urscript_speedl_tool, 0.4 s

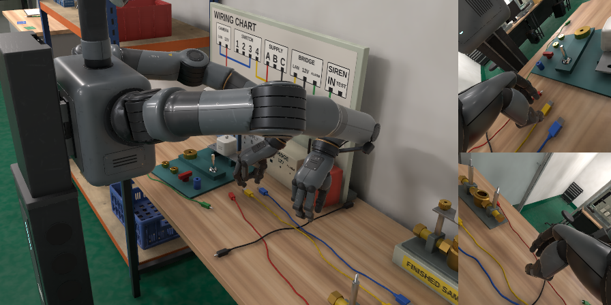R 208 620 930, 3 100 -3, -69 0 -72, 26, tips 17 25 124, 25 68 125, 6 68 125, -13 40 67. L 73 691 1198, -1 100 4, 98 0 21, 26, tips 17 -26 124, 25 -68 125, 6 -68 125, -13 -40 67. Base. Camera 747, 1 45 89, 100 -2 0

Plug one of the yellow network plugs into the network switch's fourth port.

speedl(in_tool([0.000, 0.000, 0.000, 0.00, 0.00, 0.00]), a=5) # right
rq_move(186) # right
set_thumb([0.000, 0.000, 0.000]) # right
set_index([0.000, 0.000, 0.000]) # right
set_middle([0.000, 0.000, 0.000]) # right
set_ring([0.000, 0.000, 0.000]) # right
speedl(in_tool([0.003, 0.002, 0.001, 0.03, 0.01, -0.70]), a=5) # left
rq_move(186) # left
set_thumb([0.000, 0.000, 0.000]) # left
set_index([0.000, 0.000, 0.000]) # left
set_middle([0.000, 0.000, 0.000]) # left
set_ring([0.000, 0.000, 0.000]) # left
set_base([0.000, 0.000, 0.000])
